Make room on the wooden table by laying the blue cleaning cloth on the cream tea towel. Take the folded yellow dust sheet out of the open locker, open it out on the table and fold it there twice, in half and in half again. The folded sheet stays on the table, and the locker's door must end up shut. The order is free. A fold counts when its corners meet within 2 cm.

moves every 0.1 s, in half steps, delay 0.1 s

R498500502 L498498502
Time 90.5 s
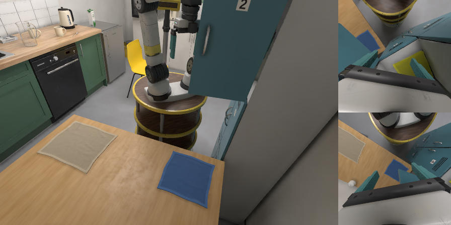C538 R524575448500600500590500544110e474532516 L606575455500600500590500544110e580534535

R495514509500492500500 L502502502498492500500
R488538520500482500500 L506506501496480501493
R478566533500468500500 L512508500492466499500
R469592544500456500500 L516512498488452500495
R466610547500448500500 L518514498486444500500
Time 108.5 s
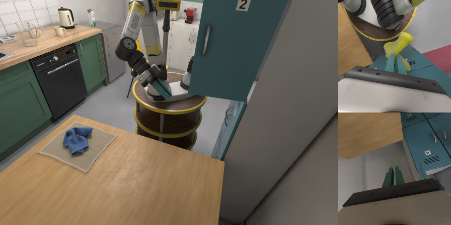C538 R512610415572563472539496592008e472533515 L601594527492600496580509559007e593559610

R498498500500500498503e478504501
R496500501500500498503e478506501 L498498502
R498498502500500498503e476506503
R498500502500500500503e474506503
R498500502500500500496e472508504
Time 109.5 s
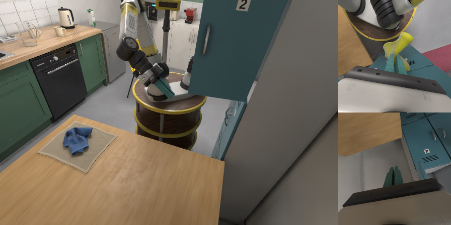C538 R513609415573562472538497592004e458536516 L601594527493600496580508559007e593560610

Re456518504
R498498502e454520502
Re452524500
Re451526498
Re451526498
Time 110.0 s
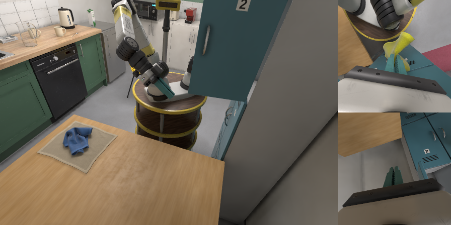C538 R513609415573562472538496592004e443543516 L601594527493600496580508559007e593560610

Re453528496
R498498502e453530494
Re453532494
Re455532492
Re459534491
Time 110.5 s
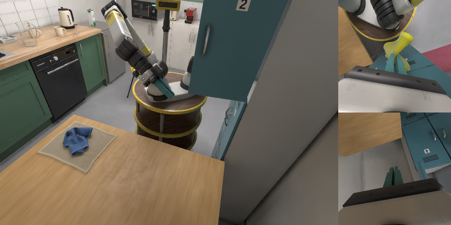C538 R513609415573562472538496592004e433550514 L601594527493600496580508559007e593560610

Re458534489
Re460536487
R504494503498500500495e464534484
R543474505494494497500e480522472
R586450507489486491500e501502460
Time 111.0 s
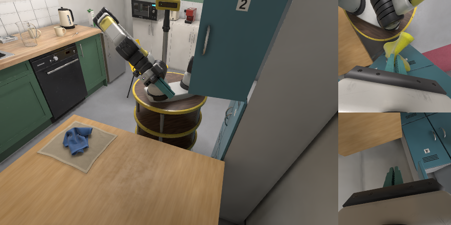C538 R514608415574561472538497592004e422559511 L601594527493600496580508559007e593560610

R600444522491488493500e523480473
R594448540e534468498
R579458563 L501498504
R562470579500502498500
R544484591500504498500
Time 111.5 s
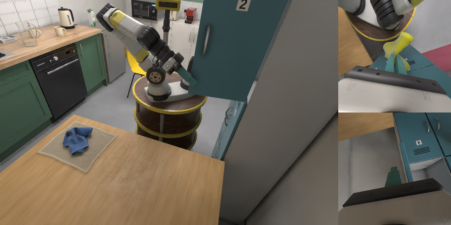C538 R538596425577558473532501595000e427555508 L601594527493600496580508559007e593560610

R533494601500506498500
R533498603500506498500
R541498600500506500500
R554500590500506500500
R565500582500506500500e527486535
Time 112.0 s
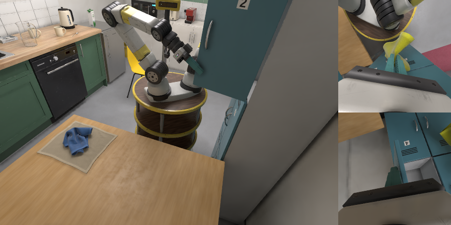C538 R549594451575557468539501592000e429553527 L601594527493600496580508559007e593559610

R572500575500506500500
R580498571500506498500
R585498564502506498500
R588498557502506500500
R593498549500506500500
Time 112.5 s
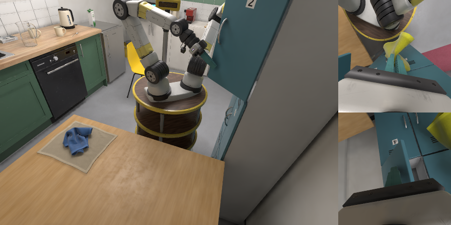C538 R570594469573557463545500589000e442547537 L601594527493600496580508559007e593559610

R596498542500506498500
R597498532500506498500
R593498520500506500500
R578498512500504500500
R559500507500502498500
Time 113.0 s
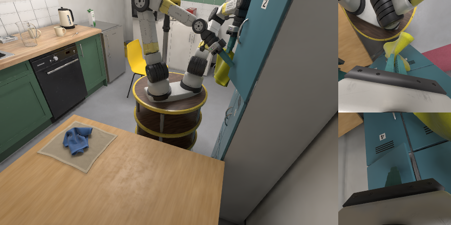C538 R596594477570557457552501585000e468538542 L601594527493600496580508559007e593559610

R547500502500502498500
R544498498500504500500
R544496496
R540498497500502498500
R522498497
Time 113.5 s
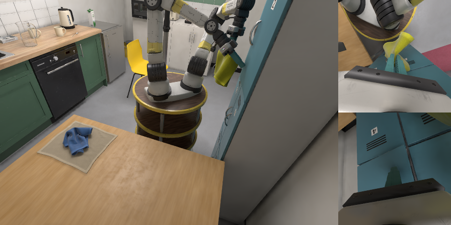C538 R610594476568557455555500584000e484535542 L601594527493600496580508559007e593559610

hold
R496498501
hold
hold
hold
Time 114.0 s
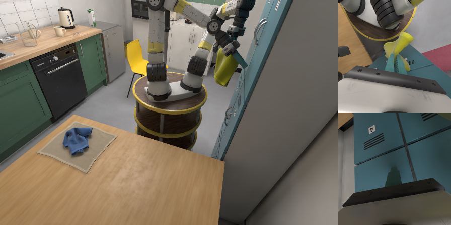C538 R612594476569557455555500584000e487535542 L601594527493600496580508559007e593559610

hold
hold
hold
R474498487
R450498472
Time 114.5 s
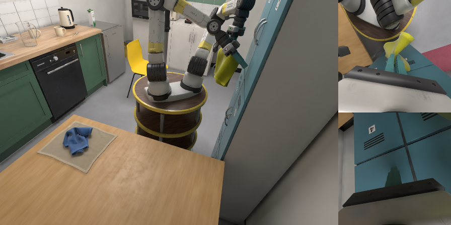C538 R612594476569557455555500584000e487535542 L602594527493600496580508559007e593559610

R424498457
R406498443 L494500499
R395500435 L480506482500504500500
R390504431 L463514462500508500500
R386510432 L446522438498510502500e507472461
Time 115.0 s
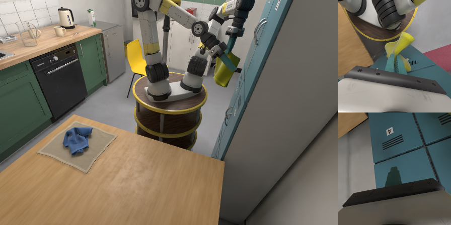C538 R586595459569557455554500584000e465536534 L598596523492600496582509557007e593557607

R386516432500504502500 L431528420499512504500e509464446
R386526432508514503500 L420532411499516504500e506456433
R386534432515524504500 L418534408497516504500e499454426
R387542436519528506500 L417536406497516504500e492452418
R389550438519528506500 L417536406497516504500e482452409
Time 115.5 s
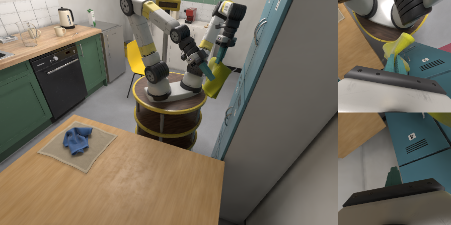C538 R559602443563562453563495577000e453540532 L580604501489599497587511547007e594548593

R391554437519528506500 L417534406497516504500e474454405
R389554439521528505500 L415534406497516504500e465458402
R390554443521528505500 L415534406497516504500
R390558445519528508500 L417536406497516504500
R389560454519530508500 L418538408495516505500
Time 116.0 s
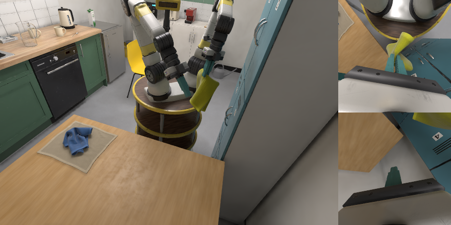C538 R527618425546575452582484555000e455539530 L556615473485599498593515533007e582534560

R386560462521530505500 L414538410495516507500
R383560471521530505500 L412540412497516506500
R382562479521530507510 L412542414497516504500
R382562489523530507509 L411544417497514504500
R381562501523532507516 L409544421497512504500
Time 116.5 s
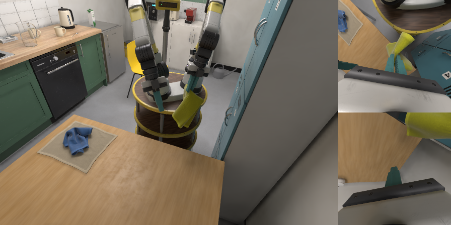C538 R499634417531585457593480530000e460536524 L535626451482598499596518521007e567532537

R382564511523534507500 L408546423497512504500
R383564519525534507522 L408548425497510504500e428530410
R384562527525532509500 L406550427497510504500
R387562535523530509508 L404552430497512504500
R388562540523530507500 L405552432497512504500
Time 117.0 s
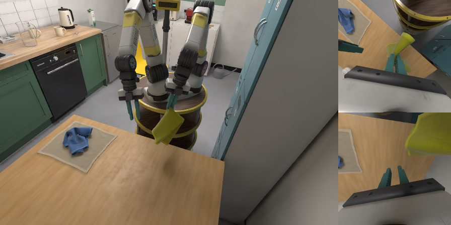C538 R467651421515594471598483496030e467534512 L509639430479598500597521512007e548539511

R388560542523532507507 L405552432497510504500
R388560542523532507500 L403552434497510504500
R390560542523530507506 L403550434497512504500
R396556541521528507500 L405550432497512504500
R406550538519526506503 L405550434499510504500
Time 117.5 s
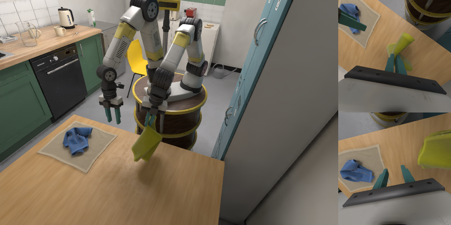C538 R437668432504599489593492465043e475536487 L483654411477597501597523502007e532556490

R427540531515520504500 L409548437499510504500
R450528522511514505500 L418544442497510504500
R477512513506508503500 L438534456496508502500
R495502505 L456522469496506502500
L478508485
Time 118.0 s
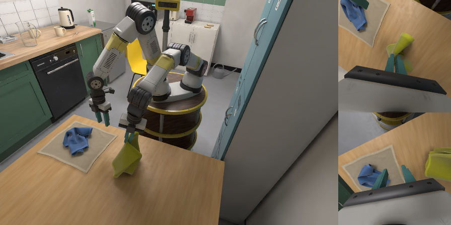C538 R422677437501600500588499452046e474544469 L462667396475597502597525494007e519582473

L494500497
hold
hold
hold
hold
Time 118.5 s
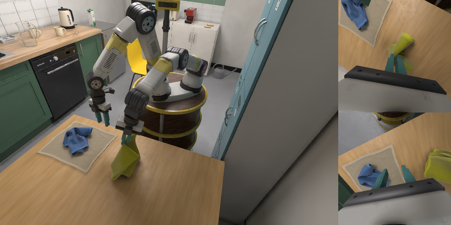C538 R422677437500600500588500452046e474544468 L460668394474597502596526493007e517586471

L502496502
L504496501
hold
hold
hold
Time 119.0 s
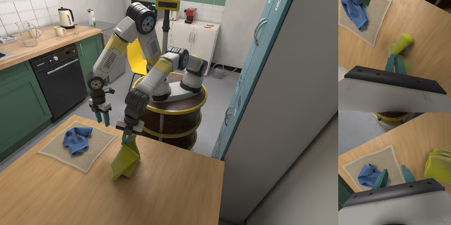C538 R422677437500600500588500452046e474544468 L461667394474597502596526493007e517586471

hold
hold
hold
hold
L520512501
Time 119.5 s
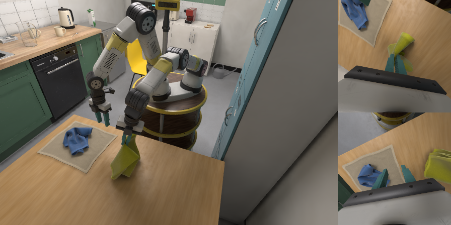C538 R422677437500600500588500452046e474544468 L461667394474597502596526493007e517586471

L540528501
L556538499500500502500
L562544498e523494491
L568548497
L568552497
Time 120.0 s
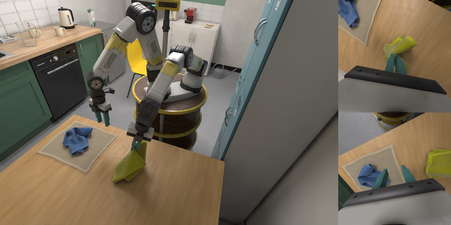C538 R422677437500600500588500452046e474544468 L475678393474596502596526494007e524583470

L570556497
L570558497
L570560499
L572560499
L572560497
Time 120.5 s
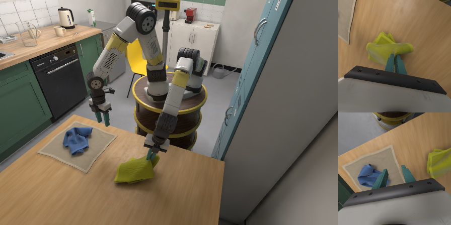C538 R422677437500600500588500452046e474544468 L492693392474596502596526494007e532585466

R502498502 L570558497
R514502498497500494500 L566552498
R529506492495502489497 L560544498
R543512488492502485500 L556536499
R556514483490502481500 L554530499
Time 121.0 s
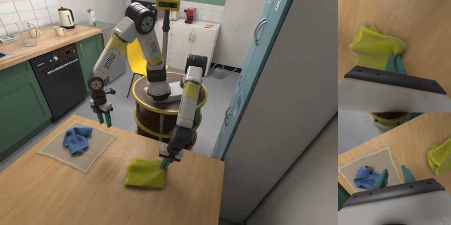C538 R426678436506600497587494451046e473544468 L510708391474596502596527494007e542590460

R566518479487504475500 L548526498
R572520477485504474500 L540522499500500498510
R566516479487504475500 L525512503500500498508
R556512483489504479497 L511502505498500500523
R543510486490502485500 L503496506
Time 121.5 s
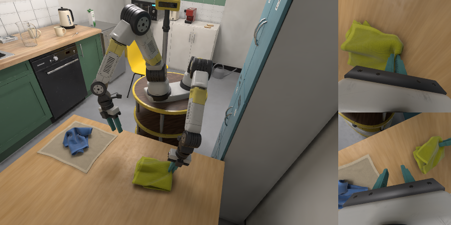C538 R445683429528595485581468450040e467546467 L520714390474596502596526494007e548593458

R531508492493502489500 L501498508500500500539
R516502498 L499498508
R504498501 L499496506
hold
R500498502 L501492504
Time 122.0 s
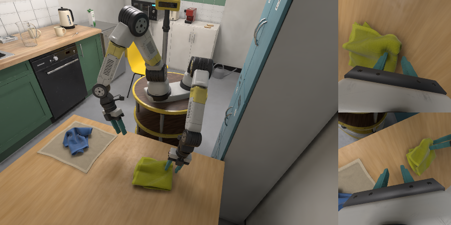C538 R449684428532593482579463451040e466547467 L520713391474596502596526494046e548592458

L501470504
L499444504500502498500
L487422510498508496500
L472418520497516490497
L448448535493532479500
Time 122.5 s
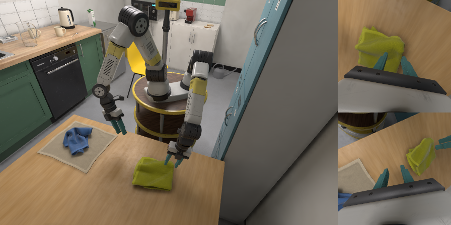C538 R449684428532593482579463451040e466547467 L518701393476597502596524490046e547584462

L424488550490548469500
L416510555488552465500e381494545
L422512550488550467500
L438508538489540475497
L457506528492526483500
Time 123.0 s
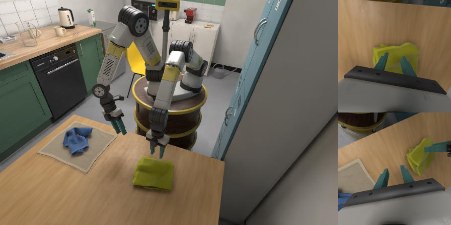C538 R449684428532593482579463451040e466547467 L498698405503600497586496449040e523578473

L478502515497514490500
hold
hold
hold
hold
hold
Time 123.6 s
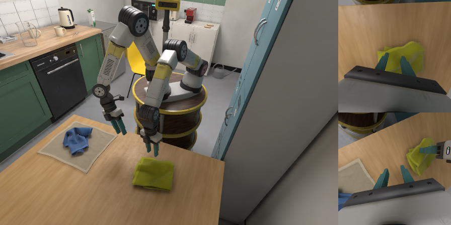C538 R449684428532593482579463451040e466547467 L494699407509599494580489442040e515579477

L481512506496510497497
L463524509493520495497
L469520508495516495500e482518500
Le507508489
L498500500498502500500e518502486
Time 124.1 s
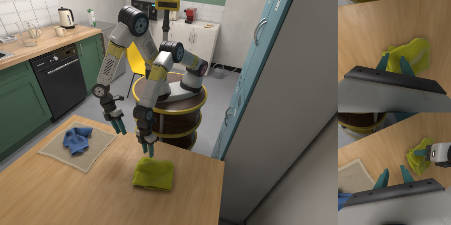C538 R449684428532593482579463451040e466547467 L488703408511599490574485434037e511582478

L476514505496514497500
L453534508493528493500
L457544510493524493500
L480540505
L496532502498504500500
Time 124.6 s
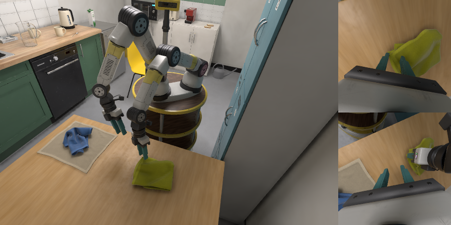C538 R449684428532593482579463451040e466547467 L481710409514598484563479425037e507586478

L500524502
L500512502
L500502502500498500489
hold
L502498500500500500490
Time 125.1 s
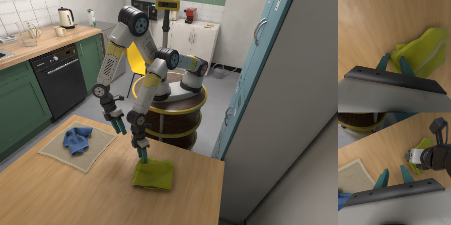C538 R449684428532593482579463451040e466547467 L480715408513598484562479425037e505590477

L504498499500500500490
L506498499500500500490
L506494497500500500490
L505492495500500500490
L505492495500500500490
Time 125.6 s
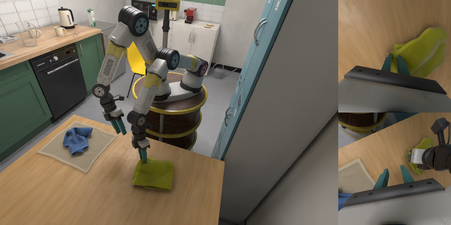C538 R449684428532593482579463451040e466547467 L481714407513598484562479425016e506590477

L505494495500500500492
L505496495498500500484
L506498497
L504498499
hold
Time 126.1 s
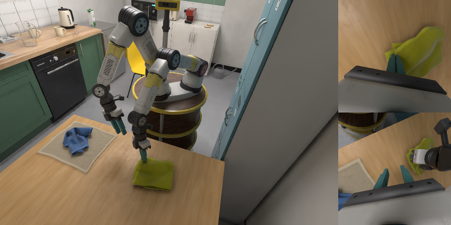C538 R449684428532593482579463451040e466547467 L482714406513598483562478425002e507590476

hold
L504478501
L510454499502500502500
L525432491505500507500
R504502499 L542426485508498515500
R521514491502506504500 L563434474513494527500
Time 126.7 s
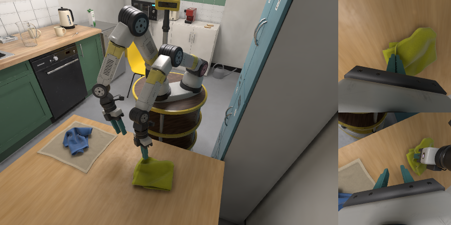C538 R449684428532593482579463451040e466547467 L485705405511598485563481424002e512584476

R542530481507514507500 L576450466521494536500
R566548465510520513500 L580458462521494538500
R581560457512526517500 L570462467518494534500
R587562455514530518500 L553468475513496527500
R583560457512528519500e598540431 L538478485510498519500
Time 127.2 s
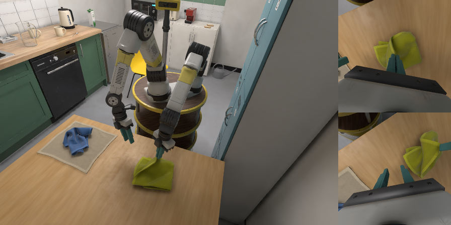C538 R464696419520597486572476435040e479552455 L505691395481598501568514428002e549579464

R568548467508522515500e592538444 L519488494505498509500
R548532478505516511500e570530463 L506496499502498504500
R523514489
L501498504
hold
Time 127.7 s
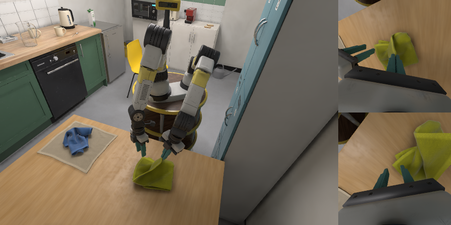C538 R477706412508599490563488423040e494558447 L509689393474596504567521429002e553581463

R500498502500500500500
hold
hold
L502498502
hold
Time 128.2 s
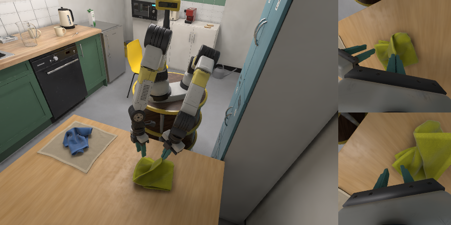C538 R477706412508599491563488423040e494558447 L509689393474597504567521429002e553580463

R504508501498502496497
R510522499491508493497
R510530499487512492500
R510528501489512491500e414518493
R508524503491510491500e454522486 L501498504
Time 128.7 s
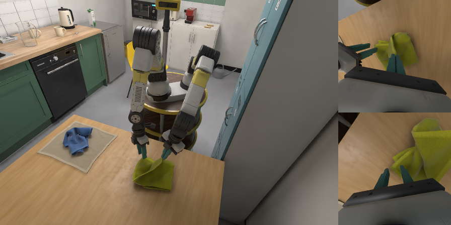C538 R479712411512598483556479420037e478560445 L509689393474597504567521429002e553580463

R508524501493506495500e491524479
R504520499494504497500e511522476
R502512502e512516484
R500504502498500500490
R500500502
